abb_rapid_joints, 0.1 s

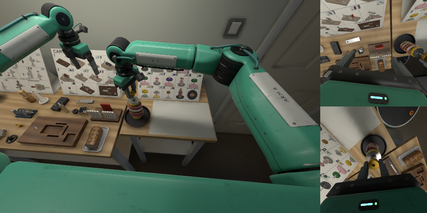R joints 93 -6 -90 79 -88 91 -159, 523 179 211, 0 0 -100, -90 43 0, 31. L joints 91 60 -77 94 91 -104 15, 600 403 282, 0 0 -100, -33 -94 0, 110. Torso joints 698. Base. Head 5 52. Camera 131 9 622, 62 5 -79, 8 -100 0
T_ROB_R: MoveAbsJ [92.6,-5.7,-89.5,79.5,-87.9,90.6,-159.3], vmax, fine, tool0;
T_ROB_R: g_MoveTo 31.0;
T_ROB_L: MoveAbsJ [91.0,59.9,-77.1,94.0,91.4,-103.7,14.9], vmax, fine, tool0;
T_ROB_L: g_MoveTo 110.0;
Set_torso [697.8];
Set_base [0.0,0.0,0.0];
Set_head [4.5,51.6];

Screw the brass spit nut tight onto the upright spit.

T_ROB_R: MoveAbsJ [92.5,-5.8,-89.7,79.4,-88.0,90.4,-159.2], vmax, fine, tool0;
T_ROB_R: g_MoveTo 24.6;
Set_base [0.0,-0.1,0.0];
